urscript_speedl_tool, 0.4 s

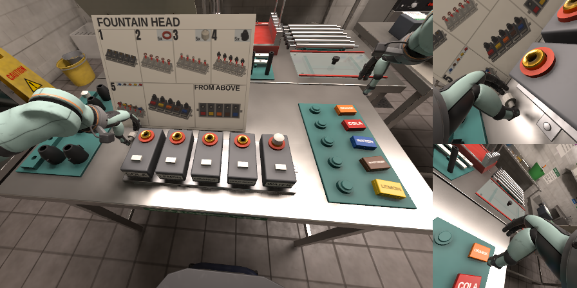R 416 287 417, 0 100 0, 35 0 94, 59, tips 13 3 105, 18 75 105, 4 75 105. L -265 382 318, 0 100 0, -25 1 -97, 42, tips 13 -12 105, 18 -67 106, 3 -66 105. Base. Head 5 37. Camera 403, -2 81 59, 100 3 0

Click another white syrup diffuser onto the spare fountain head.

speedl(in_tool([0.000, 0.000, 0.000, 0.00, 0.00, 0.00]), a=5) # right
rq_move(67) # right
set_thumb([0.000, 0.000, 0.000]) # right
set_index([0.000, 0.000, 0.000]) # right
set_middle([0.000, 0.000, 0.000]) # right
speedl(in_tool([0.000, 0.000, 0.007, 0.00, 0.00, 0.00]), a=5) # left
rq_move(125) # left
set_thumb([0.000, -0.004, 0.000]) # left
set_index([0.000, 0.004, 0.000]) # left
set_middle([0.000, 0.003, 0.000]) # left
set_base([0.000, 0.000, 0.000])
set_head([0.00, 0.00])
